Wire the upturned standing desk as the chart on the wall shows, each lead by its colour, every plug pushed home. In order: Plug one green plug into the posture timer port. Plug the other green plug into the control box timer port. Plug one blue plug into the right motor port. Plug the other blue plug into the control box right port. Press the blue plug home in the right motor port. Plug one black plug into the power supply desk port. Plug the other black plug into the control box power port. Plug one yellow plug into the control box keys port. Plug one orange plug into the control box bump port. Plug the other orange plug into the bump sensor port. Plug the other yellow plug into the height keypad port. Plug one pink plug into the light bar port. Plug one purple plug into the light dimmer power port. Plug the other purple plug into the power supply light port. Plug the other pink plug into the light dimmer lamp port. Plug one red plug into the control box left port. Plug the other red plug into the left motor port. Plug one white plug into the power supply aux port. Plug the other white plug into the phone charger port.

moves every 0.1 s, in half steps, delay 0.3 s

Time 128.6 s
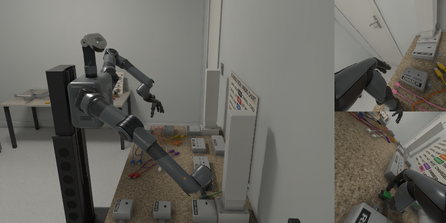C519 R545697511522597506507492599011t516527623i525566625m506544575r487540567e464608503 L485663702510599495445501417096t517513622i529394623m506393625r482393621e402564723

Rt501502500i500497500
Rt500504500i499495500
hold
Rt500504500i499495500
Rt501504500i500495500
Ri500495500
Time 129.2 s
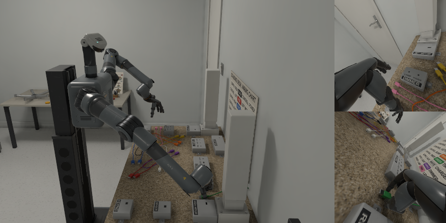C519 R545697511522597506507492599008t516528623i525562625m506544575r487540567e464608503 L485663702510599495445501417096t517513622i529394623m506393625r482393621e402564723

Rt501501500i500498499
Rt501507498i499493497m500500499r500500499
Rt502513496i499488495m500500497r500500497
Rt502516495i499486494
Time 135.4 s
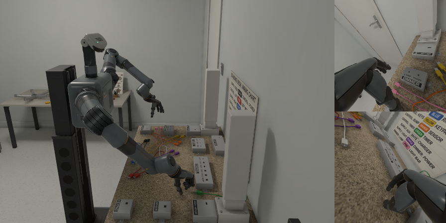C519 R521696520508600499575494565013t517525624i525566625m506543575r487540567e440588481 L485663702510599495445501417096t517513622i529394623m506393625r482393621e402564723

R505500496518494530500
R503502497518494530500
R503502497517496528500
R501504497516496526500
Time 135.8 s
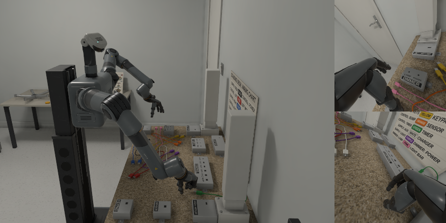C519 R522694519493599511574498567012t517526624i525566625m506543575r487540567e454580491 L485663702510599495445501417096t517513622i529394623m506393625r482393621e403564723

R504502499516496524500e517548517 Le501500502
R504500499512496521500e511550511
R502502499510498515500 Le503496501
R502502499506498510500e505534507
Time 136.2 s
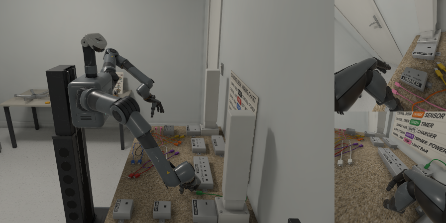C519 R522694519470592524571504571012t517526624i525566625m506543575r487540567e462587497 L485663702510599495445501417096t517513622i529394623m506393625r482393621e403564723

R502500499505498507500
hold
hold
hold
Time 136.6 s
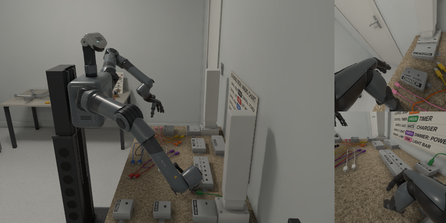C519 R522694519459586530568507573012t517526624i525566625m506543575r487540567e464596500 L485663702510599495445501417096t517513622i529394623m506393625r482393621e403564723

R500494500t500502500i500499500
R502488499t501507499i500494499m500500498r500500499
R508484499497498497500t500502500i500498500m500500499e495494491
R515482499495496493500t500507498i499494498m500500498r500500498
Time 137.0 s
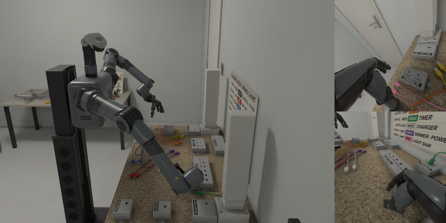C519 R522694519457585531568507573012t517526624i525566625m506543575r487540567e464597500 L485663702510599495445501417096t517513622i529394623m506393625r482393621e403564723

R523482500492494486500t499498501i500502501m500500501r500500501e497492493
R529484502490490480500t500497501r500500501e493492492
R529486502487486477500t500496501
R529490502486484475500e493494492
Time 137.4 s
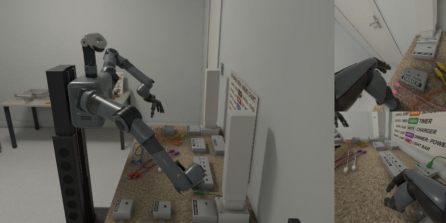C519 R525691518460587528567507574003t517532623i525561624m506544574r487540566e463596499 L485663702510599495445501417096t517513622i529394623m506393625r482393621e403564723

R529492502487484473500
R528496500489486472500e486504486
R528498500492486473500
R526504501491488476500
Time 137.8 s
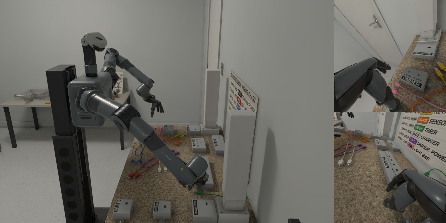C519 R531689519471594517561504580009t517529624i525564625m506543575r487540567e462594497 L485663702510599495445501417096t517513622i529394623m506393625r482393621e403564723

R524508501493492481500
R520514501498494488500
R513516499500496494500
R506514500
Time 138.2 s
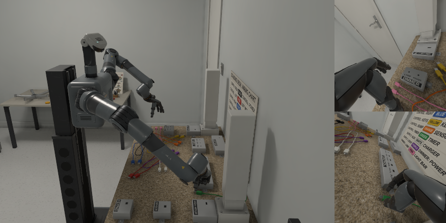C519 R538689518491599507552499586009t517528624i525564625m506543575r487540567e460595495 L485663702510599495445501417096t517513622i529394623m506393625r482393621e402564723

R502508499
hold
hold
R499504503
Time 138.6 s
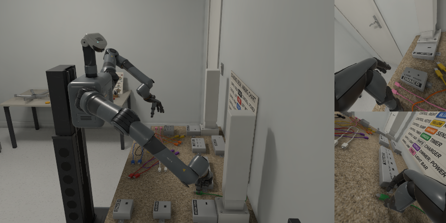C519 R540692518494600506550497587009t517528624i525564625m506543575r487540567e461598497 L485663702510599495445501417096t517513622i529394623m506393625r482393621e402564723

R499510503
R499514503
R498514501
R500514500
R500512500
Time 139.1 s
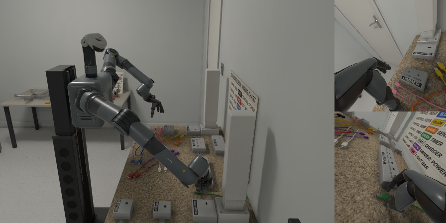C519 R540693518494600506550497587009t517528624i525564625m506543575r487540567e461599497 L485663702510599495445501417096t517513622i529394623m506393625r482393621e403564723

R500510500
R501506502
hold
R500500500
